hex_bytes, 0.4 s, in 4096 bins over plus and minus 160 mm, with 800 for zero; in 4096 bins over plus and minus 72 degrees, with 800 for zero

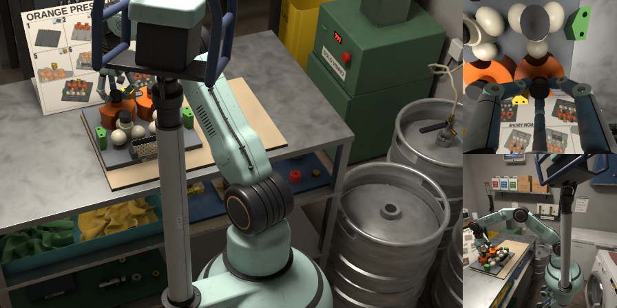R -265 1321 1626, 0 100 0, -98 0 18, 30, tips 0 -23 146, 19 12 146, -20 11 146. Base. Camera 1444, 3 69 73, 100 -4 0

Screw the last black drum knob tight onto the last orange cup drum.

7FE8008027FE7F5D13E4C800800800800800800800800800800800800
